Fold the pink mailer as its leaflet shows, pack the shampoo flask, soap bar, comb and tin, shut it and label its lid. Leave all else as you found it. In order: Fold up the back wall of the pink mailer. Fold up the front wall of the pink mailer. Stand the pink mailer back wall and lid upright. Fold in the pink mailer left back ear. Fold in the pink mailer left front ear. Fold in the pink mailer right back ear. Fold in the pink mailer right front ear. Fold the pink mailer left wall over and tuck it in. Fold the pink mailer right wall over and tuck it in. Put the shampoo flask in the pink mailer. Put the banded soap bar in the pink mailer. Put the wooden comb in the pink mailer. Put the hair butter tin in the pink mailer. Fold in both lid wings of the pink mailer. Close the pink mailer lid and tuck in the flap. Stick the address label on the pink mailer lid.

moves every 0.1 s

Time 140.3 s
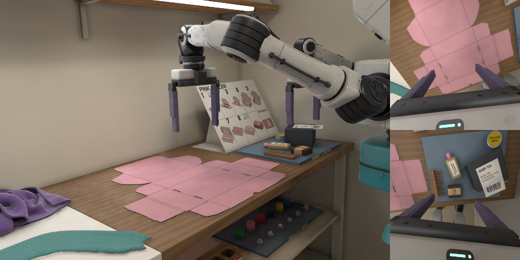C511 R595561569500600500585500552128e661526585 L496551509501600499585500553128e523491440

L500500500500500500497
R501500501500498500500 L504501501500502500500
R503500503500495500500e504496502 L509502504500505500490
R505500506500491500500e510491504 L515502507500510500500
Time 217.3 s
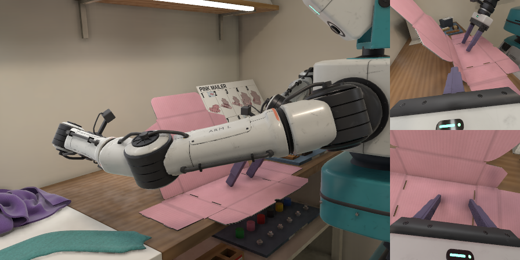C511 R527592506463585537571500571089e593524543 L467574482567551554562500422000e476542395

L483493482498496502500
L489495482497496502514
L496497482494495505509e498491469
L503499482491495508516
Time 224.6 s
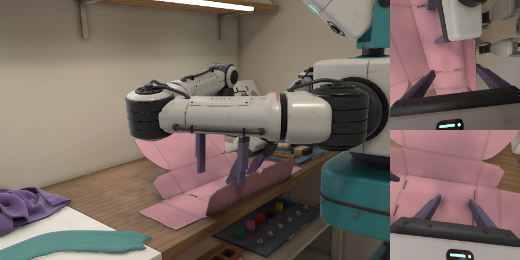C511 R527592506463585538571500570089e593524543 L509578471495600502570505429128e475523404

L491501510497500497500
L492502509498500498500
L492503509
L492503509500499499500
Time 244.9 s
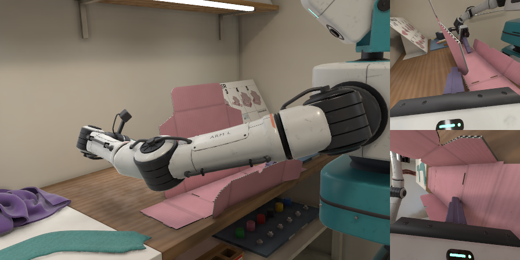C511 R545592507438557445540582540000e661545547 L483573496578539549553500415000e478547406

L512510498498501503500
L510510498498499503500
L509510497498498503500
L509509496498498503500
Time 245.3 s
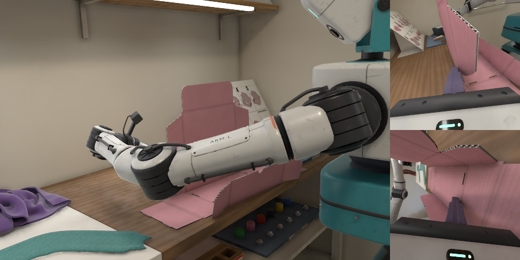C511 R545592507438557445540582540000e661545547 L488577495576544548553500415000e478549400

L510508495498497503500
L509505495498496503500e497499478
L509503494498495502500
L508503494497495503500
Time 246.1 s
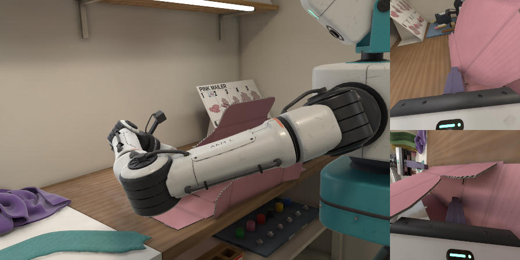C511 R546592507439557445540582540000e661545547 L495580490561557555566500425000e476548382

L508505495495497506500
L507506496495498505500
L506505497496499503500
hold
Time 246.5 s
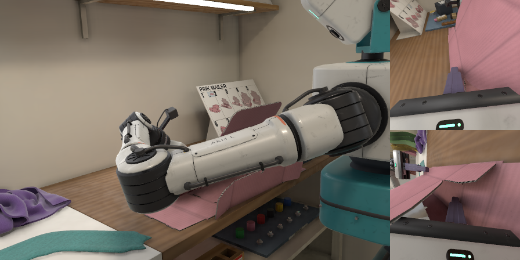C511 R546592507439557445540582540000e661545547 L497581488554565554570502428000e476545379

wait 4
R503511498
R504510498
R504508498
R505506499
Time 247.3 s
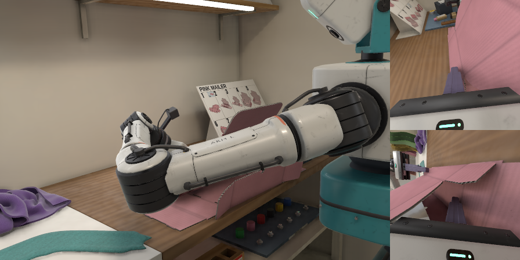C511 R546592507439557445540582540000e661545547 L497581488554565554570502428000e476545379

R505504499
R505503500
R508503504 L501504500
R511503508
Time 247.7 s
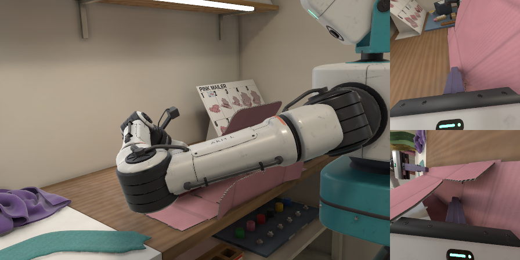C511 R547592507440558445541582540000e662544546 L498581488554565554569501428000e476545379

R511503510
R510503510
R508504508 L499502500499500500500
R506506505
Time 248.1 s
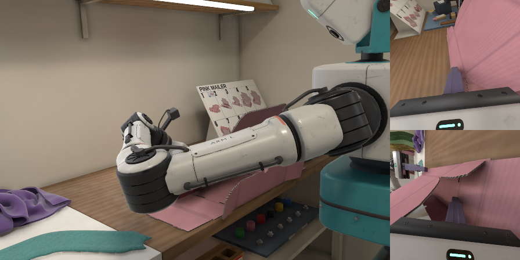C511 R551592510440558445542581540000e665542545 L498582488555565553569501428000e476545379

R504507504
R503508503
hold
hold
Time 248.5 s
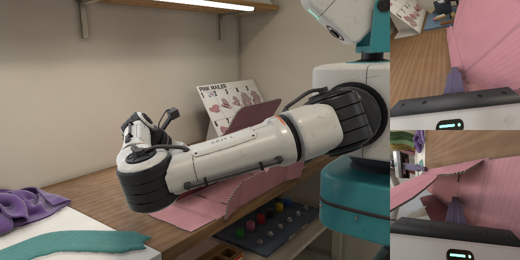C511 R552592511440558444541582540000e666542545 L498582488555565553569500428000e476545379

hold
R502509502
R502510502
R502511502
hold
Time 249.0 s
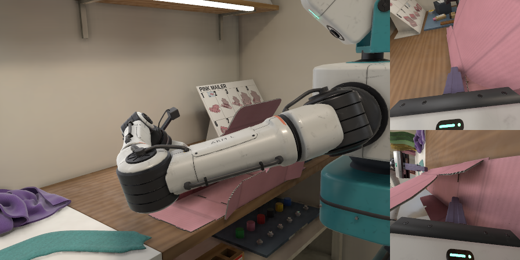C511 R552592511440557444541582540000e666542545 L498582488555565553569501428000e476545379

R503511502
hold
R502512502
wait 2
L500502500
L500502499499500501500
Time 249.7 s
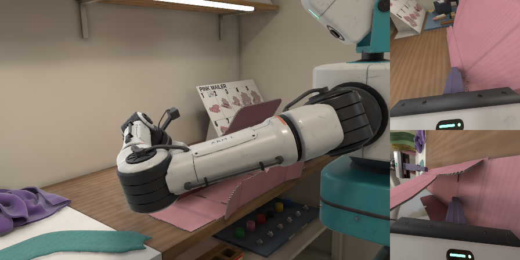C511 R552592511440557444541582540000e666542545 L498582488554565553569501428000e476545379

L500502497498499501500
L500502495498499501500
L501502495498499502500
L501502495498499502500
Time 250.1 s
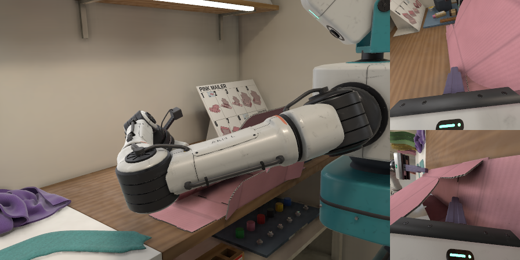C511 R552592511440557444540582540000e666542545 L499582486552568553571501429000e476544377

L502502496498500502500
L502503497497500502500
L503504498497500502500
L503505498497500502500
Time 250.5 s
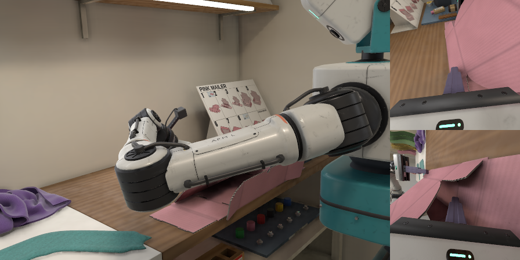C511 R552592511440557444540582540000e666542545 L500583485549571551571501430000e476544377

L503504498497501502500
L503504499
hold
L502503499499500500500
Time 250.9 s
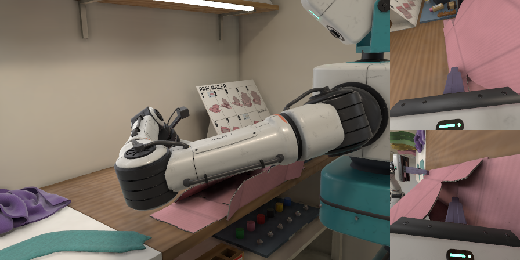C511 R552592511440557444540582540000e666542545 L500584484548572550571501430000e476543377

hold
hold
hold
L501503500
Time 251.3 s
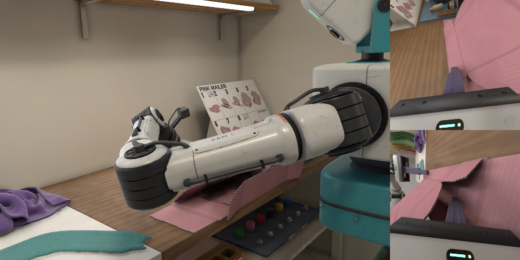C511 R552592511440557444540582540000e666542545 L500584484548572550571501430000e476543377

L501505500
L502506500
L501507500
L501508500
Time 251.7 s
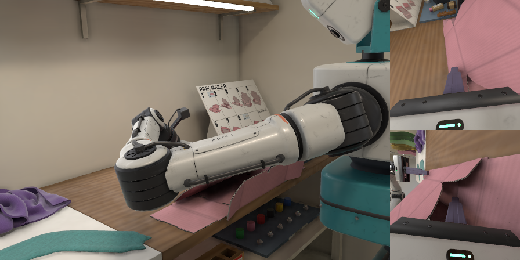C511 R552592511440557444540582540000e666542545 L500584484548572550571501430000e476543377

L501509500
L501510500
L501511500
L501512500
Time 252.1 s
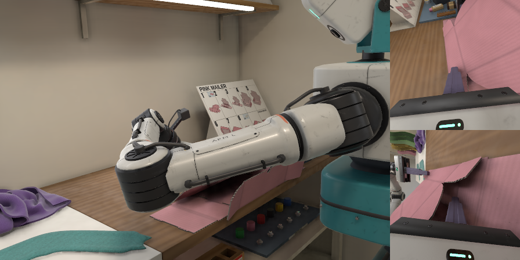C511 R552592511440557444540582540000e666542545 L500585484548572550571501430000e476544376

L499501501500500500500
L499501502499500500500
hold
hold
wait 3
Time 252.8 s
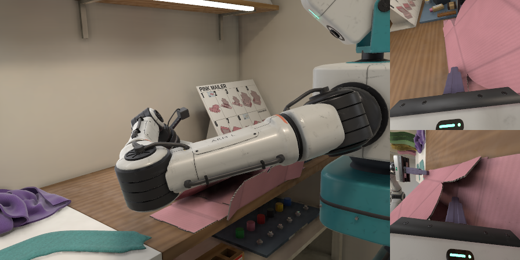C511 R552592511440557444540582540000e666542545 L500584484548572550571501430000e476543376

L502504500499501501500
L502505499
L503505499
L503506499
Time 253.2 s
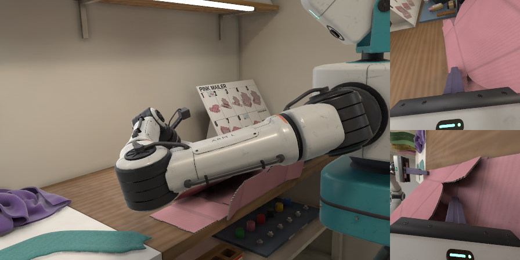C511 R552592511440557444541582540000e666542545 L500584484548572550571502430000e476543376

L504506498
L504507498
L505507498
L505508497
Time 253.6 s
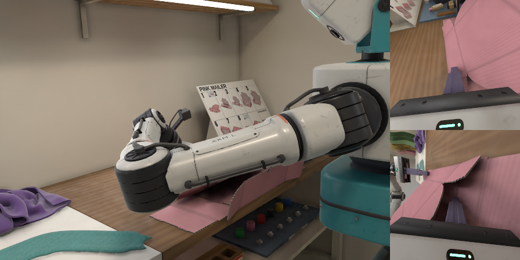C511 R552592511440557444541582540000e666542545 L501585484547572550571502430000e476544376

L506508497
L506509497
L506509497
L507510497
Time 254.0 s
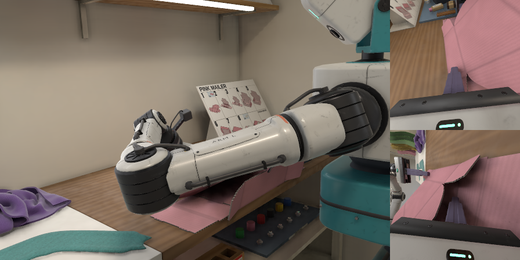C511 R552592511440557444540582540000e666542545 L501585483547572551571503430000e476544375

hold
L506509497497501499500
hold
hold
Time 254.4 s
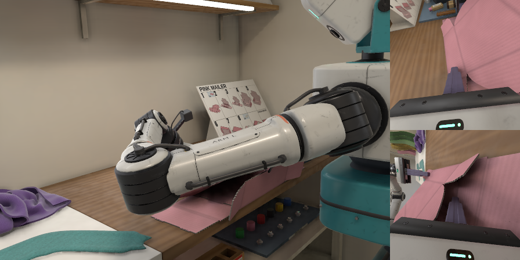C511 R552592511440557444540582540000e666542545 L501585483547572551572502430000e476544374

hold
hold
hold
hold
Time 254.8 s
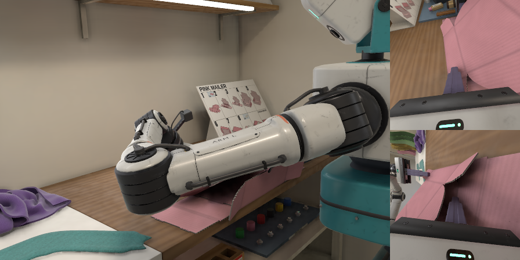C511 R552592511440557444540582540000e666542545 L501585483547572551572502430000e476544374

hold
hold
hold
hold
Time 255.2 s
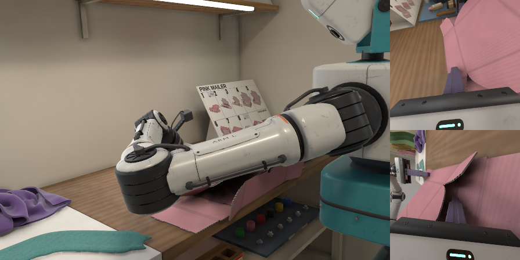C511 R552592511440557444541582540000e666542545 L502585483547572551572502430000e476544374

hold
hold
L504507499499501498500
L503505500500502497500
